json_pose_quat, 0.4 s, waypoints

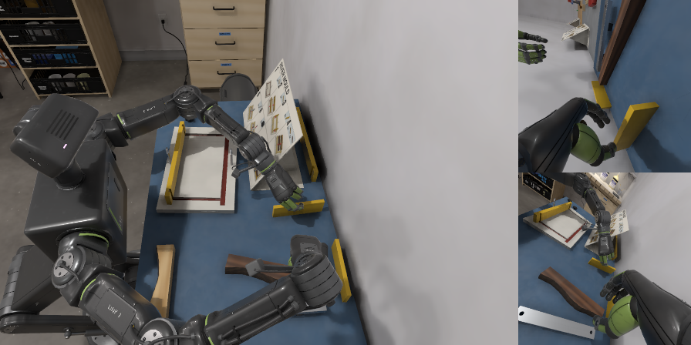R 518 -338 239, 0 0 -100, 35 94 0, 35, tips 15 22 124, 21 71 125, 4 72 125, -12 72 121, -28 74 109. L 628 -62 88, 70 -4 -71, 6 100 0, 34, tips 15 -22 124, 23 -71 125, 7 -71 126, -10 -40 66, -22 -39 60. Base. Camera 338 -615 946, 18 61 -77, 97 -24 4
{"right": {"position": [0.518, -0.338, 0.239], "rotation": [0.002, 0.176, 0.984, -0.001], "gripper": 0.035, "thumb": [0.015, 0.022, 0.124], "index": [0.021, 0.071, 0.125], "middle": [0.004, 0.072, 0.125], "ring": [-0.012, 0.072, 0.121], "little": [-0.028, 0.074, 0.109]}, "left": {"position": [0.628, -0.062, 0.088], "rotation": [0.382, 0.027, 0.924, -0.011], "gripper": 0.034, "thumb": [0.015, -0.022, 0.124], "index": [0.023, -0.071, 0.125], "middle": [0.007, -0.071, 0.126], "ring": [-0.010, -0.040, 0.066], "little": [-0.022, -0.039, 0.060]}, "base": [0.000, 0.000, 0.000]}

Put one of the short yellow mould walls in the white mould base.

{"right": {"rotation": [0.003, 0.176, 0.984, -0.002], "thumb": [0.016, 0.022, 0.125], "index": [0.021, 0.072, 0.125]}, "left": {"position": [0.639, -0.059, 0.034], "rotation": [0.381, 0.028, 0.924, -0.012], "little": [-0.021, -0.039, 0.060]}}
